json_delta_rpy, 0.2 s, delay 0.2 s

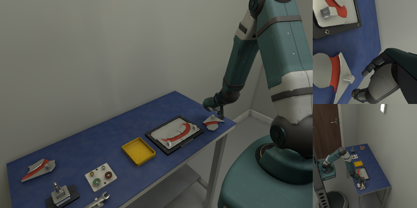R 436 -289 62, -3 -56 -83, 100 5 -7, 22, tips 15 21 124, 16 72 125, 7 44 74. Camera 34 472 643, 63 -56 -54, -68 -73 -4

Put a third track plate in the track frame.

{"arm": {"position": {"x": 0.8, "y": -0.5, "z": -12.8}, "grip": 0.11, "thumb": {"thumb_x": 0.1, "thumb_y": 2.5, "thumb_z": 0.0}, "index": {"index_x": 0.0, "index_y": -3.5, "index_z": 0.1}}}
